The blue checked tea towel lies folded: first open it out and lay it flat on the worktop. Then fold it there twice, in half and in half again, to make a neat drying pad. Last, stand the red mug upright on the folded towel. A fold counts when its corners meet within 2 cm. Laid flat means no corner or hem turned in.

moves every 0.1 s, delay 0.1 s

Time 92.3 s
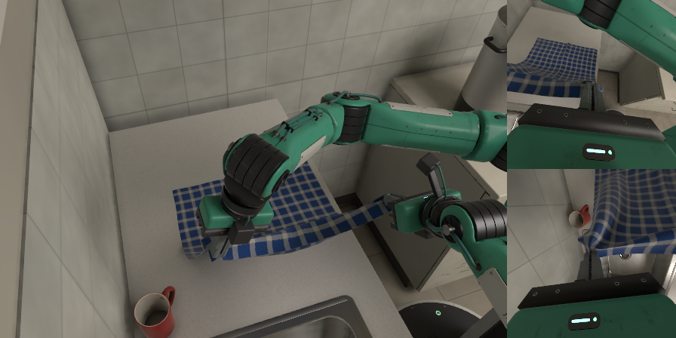C548 R480656344467594489589535531002e545643419 L562652373475564573595500532003e605624246

R503444495497500508500 L503445496
R503445496497500508500 L503445497e506482506
R503445496497500508500 L502446497e506481507
R503445496498500509500 L503445497e506481508
R504445495498500509500 L503446496e505482509
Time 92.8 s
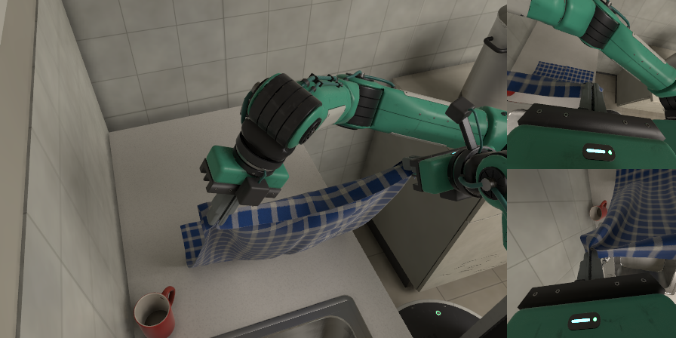C548 R481627342454588484583548528002e548629415 L563623371475564572595500533003e609613250

R505445494497500509500 L503445494e506482510
R505446492497500508500 L503447493e506482510
R504455492498500507500 L504455493e506485508
R504464492499500506500 L504464493
R504468493499500505500 L504468492
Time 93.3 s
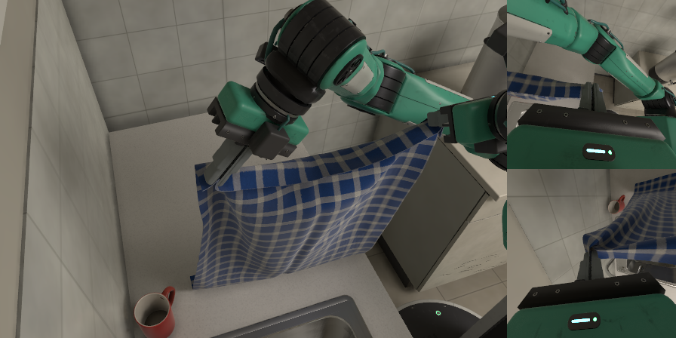C548 R482603339444581481576559526002e553617409 L564599368475564572595500532003e612605254

R504468492498500505500 L503469492
R505469491498500505500 L504469492
R506470491498500505500 L505470492e506489505
R506474493499500505500 L505475492
R504481495 L504481494
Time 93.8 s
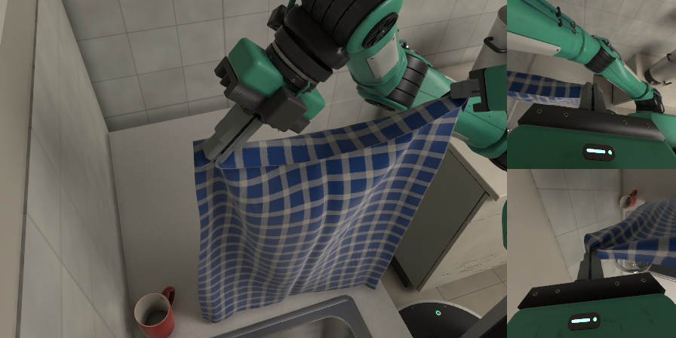C548 R484586334437575478571566524003e559607401 L566582364475564572595500532003e615598257

R502489496500500502500 L502489497
hold
hold
R502499501
L502499501
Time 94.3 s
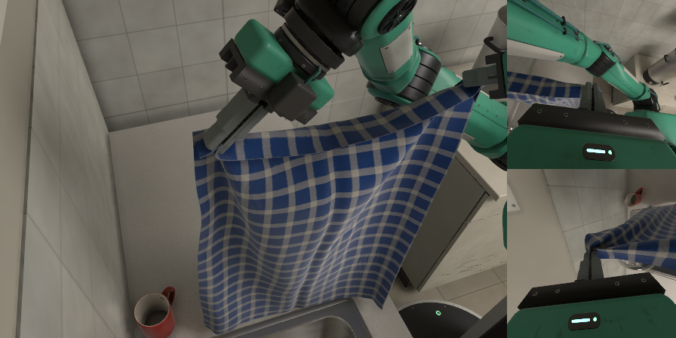C548 R484583333435573478569568524003e561605399 L566579362475564572595500532003e616597257

hold
R503499500
R503499500
hold
hold
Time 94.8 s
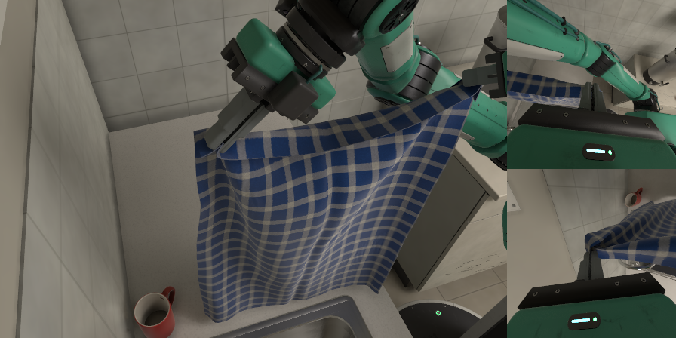C548 R484583333435573478569568524003e560605399 L566578363475564572595500532003e616597258

hold
hold
hold
hold
hold
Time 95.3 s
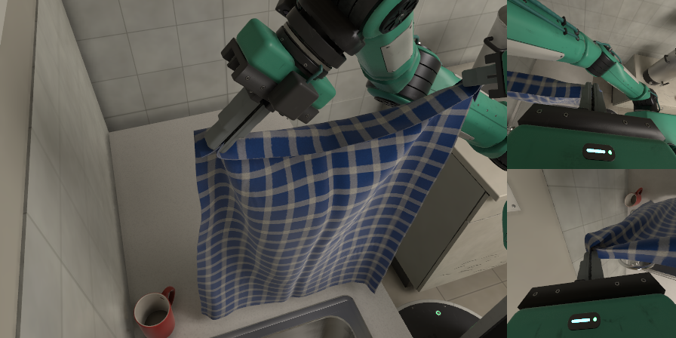C548 R484583333435573478569568524003e561605399 L566579363475564572595500532003e616597258

hold
hold
hold
hold
hold
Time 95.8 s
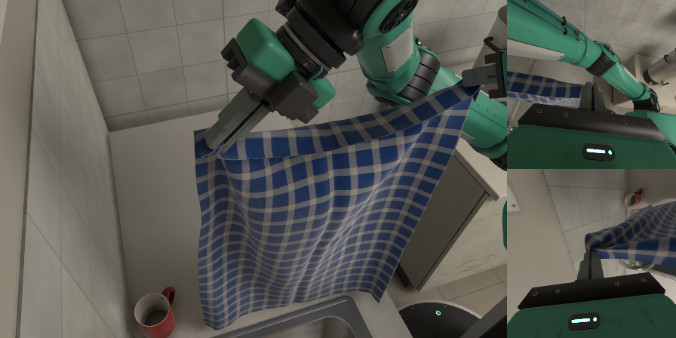C548 R484583333435573478569568524003e561605399 L566579363475564572595500532003e616597258

hold
hold
hold
hold
hold
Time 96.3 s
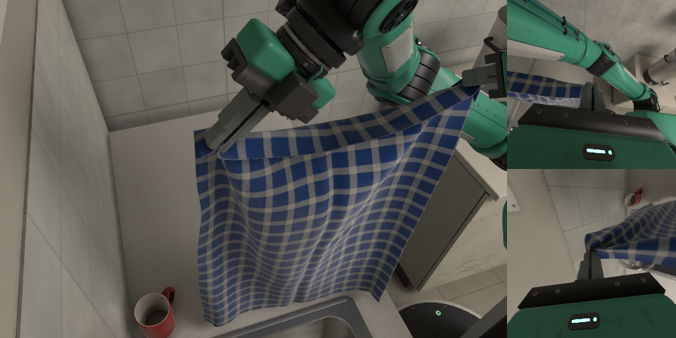C548 R484583333435573478569568524003e561605399 L566579363475564572595500532003e616597258

hold
hold
hold
hold
hold
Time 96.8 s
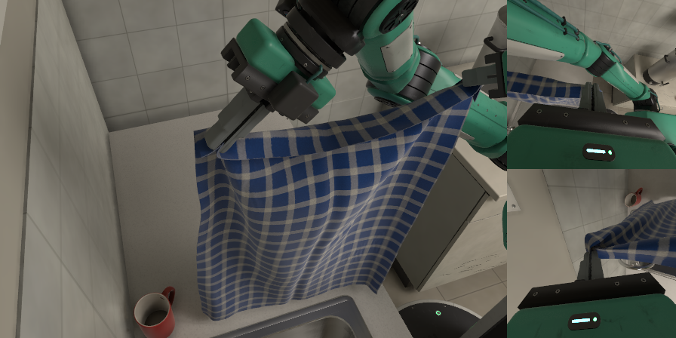C548 R484583333435573478569568524003e561605399 L566579363475564572595500532003e616597258

hold
hold
hold
hold
hold
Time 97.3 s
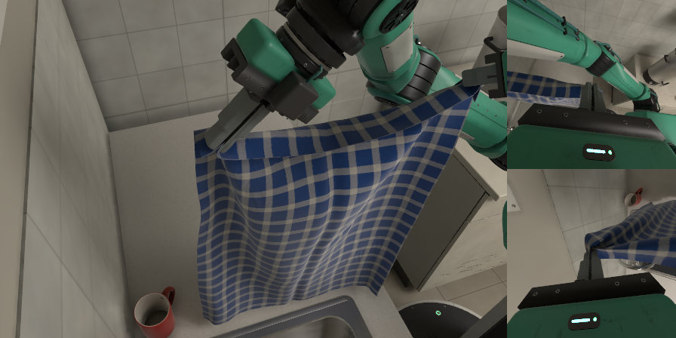C548 R484583333435573478569568524003e561605399 L566579363475564572595500532003e616597258

hold
hold
hold
hold
hold
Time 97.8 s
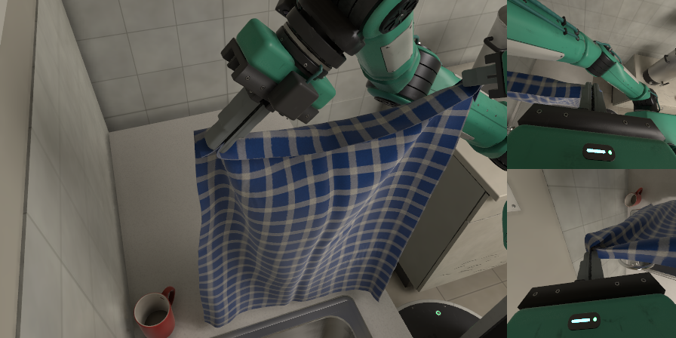C548 R484583333435573478569568524003e561605399 L566579363475564572595500532003e616597258

hold
hold
hold
hold
hold
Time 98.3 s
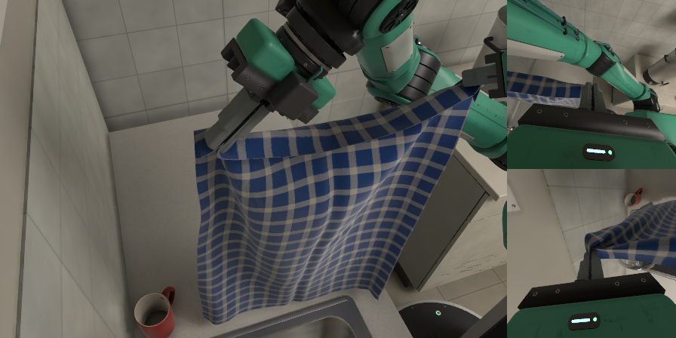C548 R484583333435573478569568524003e561605399 L566579363475564572595500532003e616597258

hold
hold
hold
hold
hold
